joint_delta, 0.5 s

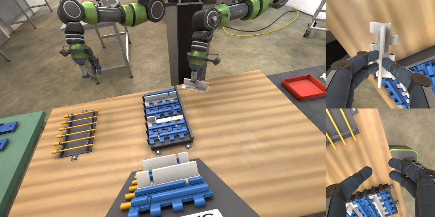R joints 40 -18 127 25 -84 135, 327 -381 193, -9 -1 -100, -99 -13 9, 27, tips 0 -22 145, 12 21 146, -12 21 146. L joints -50 -30 123 -22 -65 -140, 251 61 126, -8 2 -100, 96 -25 -8, 1, tips 0 10 144, 12 -9 146, -12 -8 146. Torso joints 793. Base. Camera 791 58 576, -61 -20 -77, -19 98 -10

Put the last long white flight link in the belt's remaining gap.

R500500500500500500499t500500500i500499499m500499499 L552729378441334609499t500489495i500509496m500510496 B500500500
